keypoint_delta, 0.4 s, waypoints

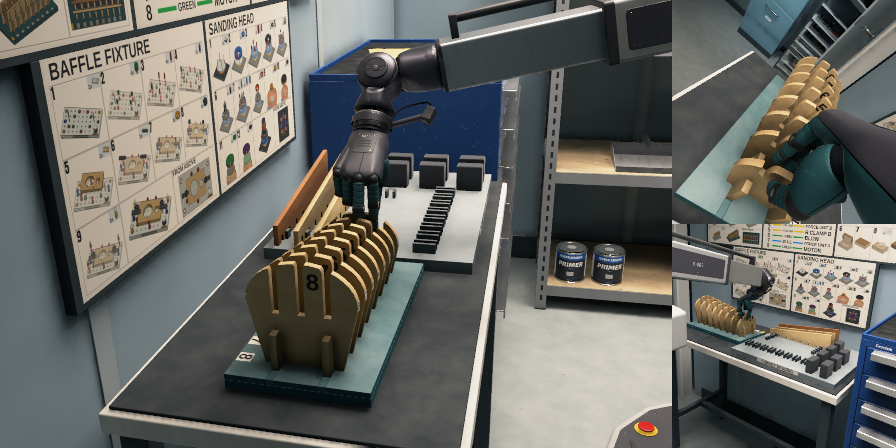R 41 402 1061, -1 100 1, -31 0 -95, 17, tips 14 31 122, 24 63 123, 6 63 123, -8 30 73, -18 31 64. Base. Camera 518, -1 36 93, 100 4 0

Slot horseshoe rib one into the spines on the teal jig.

R500491500501500505498500496t500500500i500500500m501501501r499502505l500501506 B500500500
